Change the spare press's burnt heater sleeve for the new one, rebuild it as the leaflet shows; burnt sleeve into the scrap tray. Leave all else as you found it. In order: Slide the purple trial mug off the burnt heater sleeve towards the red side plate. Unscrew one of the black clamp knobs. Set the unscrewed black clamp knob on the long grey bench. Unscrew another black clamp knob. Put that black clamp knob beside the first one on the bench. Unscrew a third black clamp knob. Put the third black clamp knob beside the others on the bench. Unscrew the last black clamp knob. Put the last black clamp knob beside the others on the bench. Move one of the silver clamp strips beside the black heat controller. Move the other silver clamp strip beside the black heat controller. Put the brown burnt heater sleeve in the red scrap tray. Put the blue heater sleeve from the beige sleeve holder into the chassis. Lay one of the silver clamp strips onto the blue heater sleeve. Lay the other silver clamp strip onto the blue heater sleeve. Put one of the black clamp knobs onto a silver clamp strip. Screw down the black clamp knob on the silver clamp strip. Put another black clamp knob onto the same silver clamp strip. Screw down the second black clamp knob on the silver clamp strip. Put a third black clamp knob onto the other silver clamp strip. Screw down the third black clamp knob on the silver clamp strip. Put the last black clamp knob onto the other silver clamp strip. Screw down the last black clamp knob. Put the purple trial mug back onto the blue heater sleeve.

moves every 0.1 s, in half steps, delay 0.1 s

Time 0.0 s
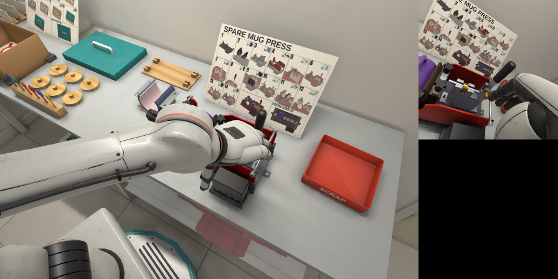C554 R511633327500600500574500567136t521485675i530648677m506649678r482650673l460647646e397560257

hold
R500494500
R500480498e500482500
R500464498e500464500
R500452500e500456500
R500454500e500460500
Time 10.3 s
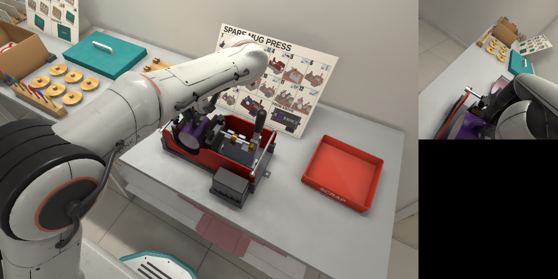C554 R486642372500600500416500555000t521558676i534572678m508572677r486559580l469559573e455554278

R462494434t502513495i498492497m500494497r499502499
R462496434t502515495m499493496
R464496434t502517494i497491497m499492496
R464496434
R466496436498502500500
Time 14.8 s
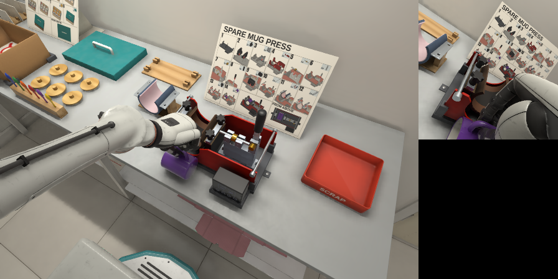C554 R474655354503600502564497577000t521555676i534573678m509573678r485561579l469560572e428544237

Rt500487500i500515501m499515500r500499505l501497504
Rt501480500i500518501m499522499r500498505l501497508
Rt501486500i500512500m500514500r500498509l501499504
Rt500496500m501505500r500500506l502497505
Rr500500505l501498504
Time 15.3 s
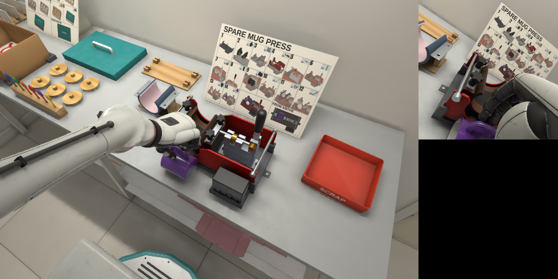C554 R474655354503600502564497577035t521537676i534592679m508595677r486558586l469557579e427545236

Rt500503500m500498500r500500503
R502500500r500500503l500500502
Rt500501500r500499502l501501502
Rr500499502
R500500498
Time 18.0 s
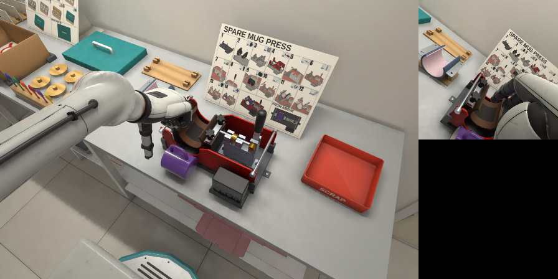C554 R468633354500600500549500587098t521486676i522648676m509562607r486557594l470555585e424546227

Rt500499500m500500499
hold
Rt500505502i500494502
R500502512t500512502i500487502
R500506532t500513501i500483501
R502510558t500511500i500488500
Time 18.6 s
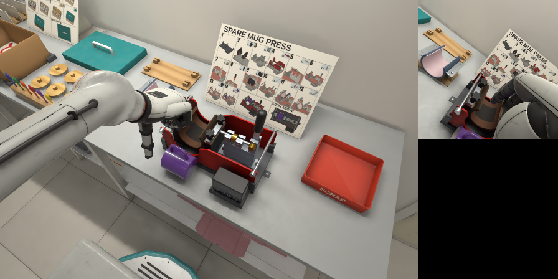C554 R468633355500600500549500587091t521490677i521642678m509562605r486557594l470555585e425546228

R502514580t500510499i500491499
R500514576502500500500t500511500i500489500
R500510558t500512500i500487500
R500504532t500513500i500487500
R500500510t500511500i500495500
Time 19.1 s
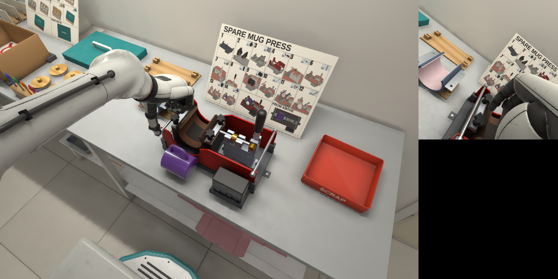C554 R468637373500600499549501587062t522508677i521621678m509562605r486557594l470555585e430544246

Rt500509500i500495500
Rt500502500i500495500m500500499r500500499l501500499
R502498498t500498500i500499500m501500500r500501500l501500500
Rt500499500i500499500m500500501r500501500
Rt500508500i500493500m500500499r500500499l500500499
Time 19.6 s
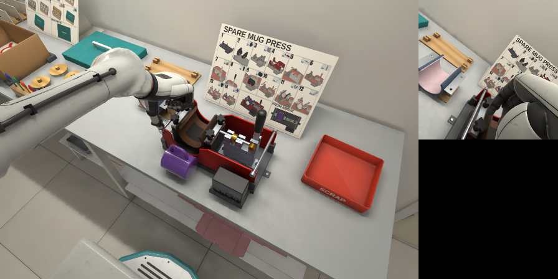C554 R468637374500600500549500587048t522518677i521612678m509562605r486557594l470555584e431544247

R502498498t500503500i500499500m499500500r500499500l500500501
Ri500501500l500500501
Rm500500501r500500501l500500501
Ri500502500
hold
R500502498
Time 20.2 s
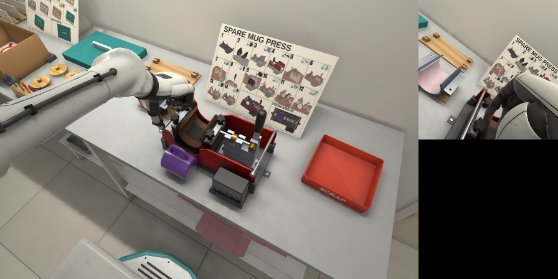C554 R468637374500600500549500587045t522521677i521612678m509562606r486557594l469555585e431544247

R500512498
R500524498
R500530496
R498526494
R492514488
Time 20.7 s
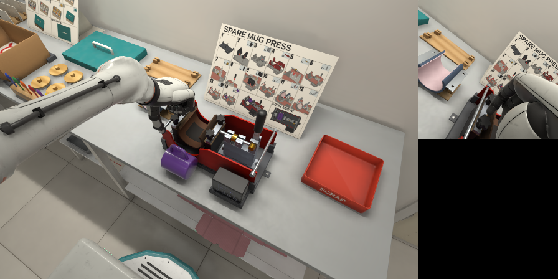C554 R468642374500600500549500587045t522521677i521612678m509562606r486557594l469555585e431544248

R484504482
R466498486
R454498488i501494500
R460500478i501488500
R480500466i501486500
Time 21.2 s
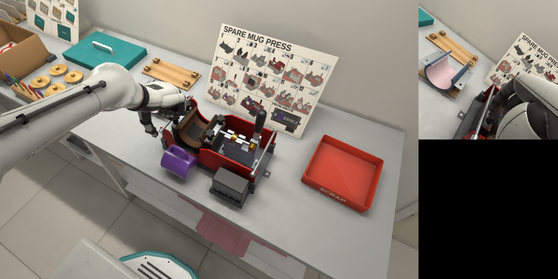C554 R461643372501600501549499587049t522521677i522620678m509562606r486557594l469555585e430544244

R508500460i500487500
R532498466
R550498480i498498500
R552498500i498503500
R540500518i497507500
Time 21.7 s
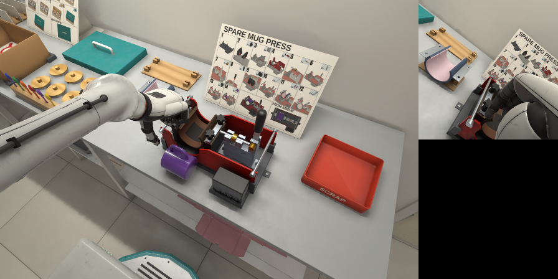C554 R466643364500600501549499587040t522520677i523601678m509562606r486557594l469555585e428544238

R520500530i498510500
R494500536i498513501
R470498532i500513501
R448498520i501508500
R446500500i503499500
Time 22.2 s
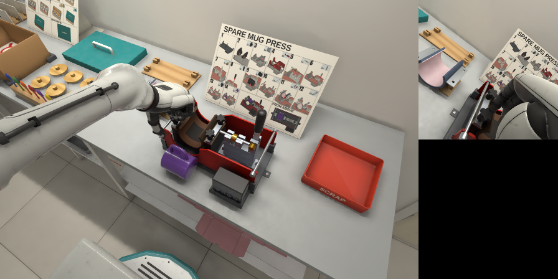C554 R467643372500600500550500587049t522521677i518620678m509562606r486557594l469555585e430544245

R458500480i503492500
R478500466500498502500i502488500
R506500462i501486500
R532500466i500487500
R552500478i498492500
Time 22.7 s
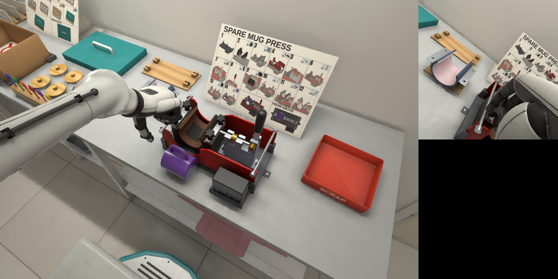C554 R460643367500600501548499588045t522520677i525611678m509562606r486557594l469555585e429544240

R556498496
R544500518i497507501
R522500532i497511501
R494500536i497514501
R468500532i498514500
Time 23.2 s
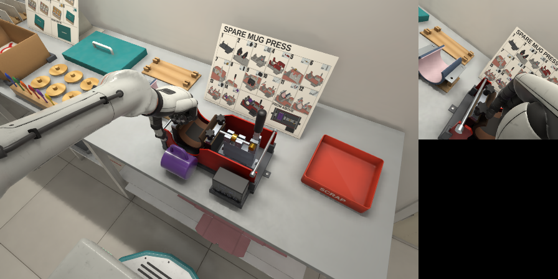C554 R470643368500600500549500587041t522521677i520604678m509562606r486557594l469555585e430544243

R448498520i501509500
R446498500
R458498480i503493501
R478500466i502488501
R506500462i501486500
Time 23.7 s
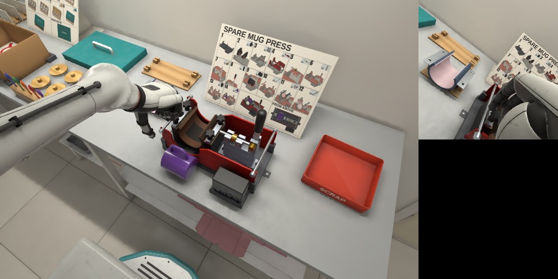C554 R459643370500600500549499587051t522520677i521624678m509562606r486557594l469555585e430544243

R532500464i500485499
R552500476i498488499
R560500494i495496499
R544500518i496506501
R522502530i497509501
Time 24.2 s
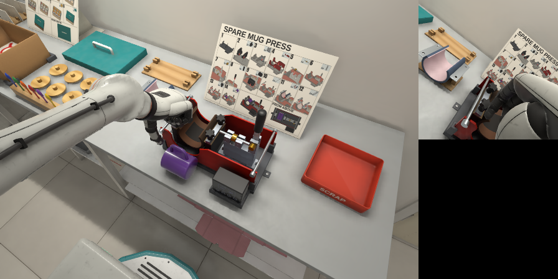C554 R468643365500600501548500588039t522521677i523600677m509562606r486557594l469555585e428544239

R494500534i498512502
R470500532i499512501
R448498522i500510501
R442500502i502500500
R456500480i504493500
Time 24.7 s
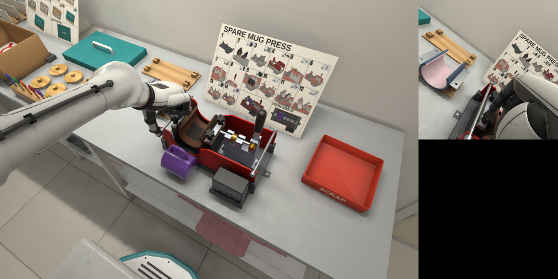C554 R464643372500600500550500587051t522521677i518623678m509562606r486557594l469555585e430544245

R478500466i503488500
R508500462i501486500
R532500466i500487499
R552500476i498490499
R558500494
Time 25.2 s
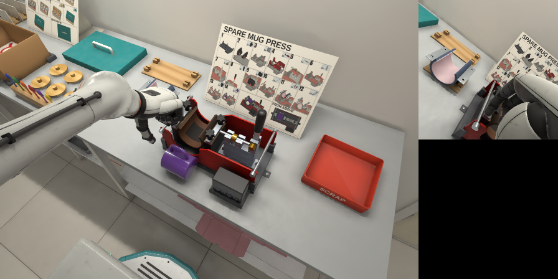C554 R462643365500600500547500588041t522520677i525604677m509562606r486557594l469555585e429544238

R544500518i496507501
R522500532i496511501
R494500536i496514501
R468500532i498513501
R448498520i500508501
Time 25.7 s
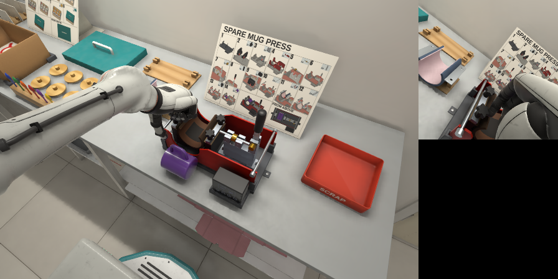C554 R469643370500600500550500587046t522521677i519613678m509562606r486557594l469555585e430544244

R444500500i502499501
R458500480i503493500
R482500466i502491500
R510500462i501491500
R532498468i500495500
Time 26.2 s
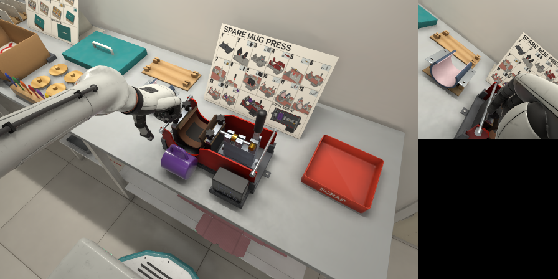C554 R459643368500600501549499587047t522520677i522615678m509562606r486557594l469555585e429544241

R550500482i498497500
R552500500i498503500
R542500518i498508500
R520500532i499510500
R492500534i499506500
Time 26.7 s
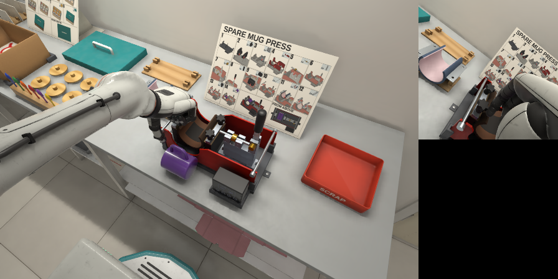C554 R470643367499600500549500587044t522521677i521610678m509562606r486557594l469555585e429544241

R478498530i500503500
R486498526
R500500520i501497500
Ri501497500
Ri501497500
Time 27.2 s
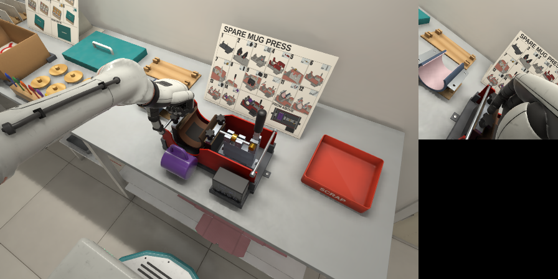C554 R468643374500600500549500587047t522521677i521615678m509562606r486557594l469555585e431544248

R500498498
hold
hold
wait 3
R502498502500490500500t500504500i500496500
R506498504500480500500t500508500i500492500
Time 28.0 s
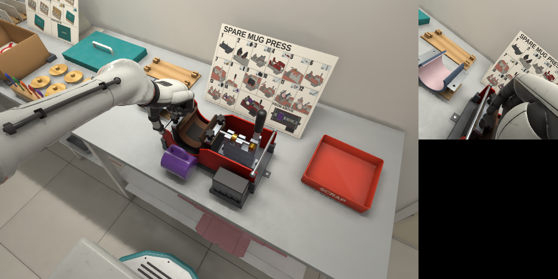C554 R467643374500600500548500588045t522520677i521612678m509562606r486557594l469555585e431544248

R510498508500476500500t500512500i500488500
R508498512502476500500t500502500i500498500
R508498512502476502500t500507499i500493499m500500497r500500497l501500498
R506498510500478502500t500502500i500497500m500501500r500500499l501500500
R504498506502482500500t500508500i500490500m500500501
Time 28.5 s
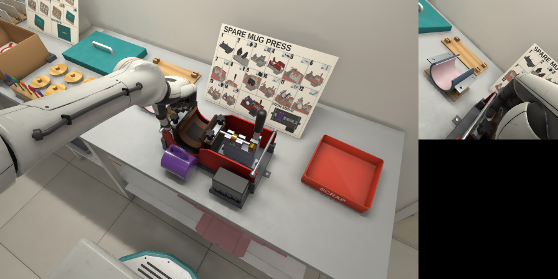C554 R469643377500600500527500596030t522531676i522602678m509562604r486557593l470555584e432544251

R500498504502490500500t500510501i500490501m500500502r500500501l500500501
R500500500500496502500t500511500i500489500r500500501
Rt500511500i501488500
Rt500511500i500494500
Rt500502499i500495499m500500499r500500499l500500499
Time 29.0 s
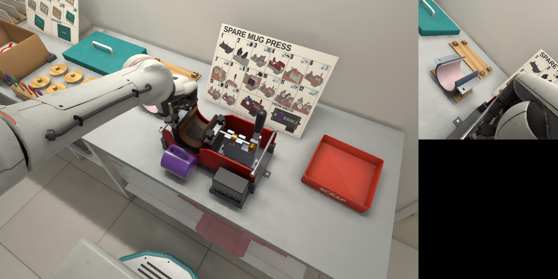C554 R470643379500600500520500598011t522543677i522590679m509562606r486557594l470555585e433545254

Rt501508497i501489496m500500496r500501496l501501497
Rt502515494i503481493m500499495r500500496l501501496
Rt502517495m500500495r500500496l501501496
R500498496500496500500t502519494i503481494m500500495r500500496l501501496
R500496496500482500500m500500496r500500496
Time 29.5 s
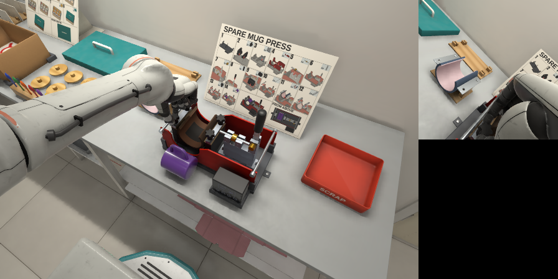C554 R470643379500600500520500598010t522544676i522588678m509562600r486557589l470556581e433545254

R500494496500466500500m500500496r500501496l501501497
R500492496500456500500t501518495m500500496r500501496l500501497
R502492498500450502500
R502492500502448502500m500500496r499501496l500501497
R502488498502448502500m500500496l500501497
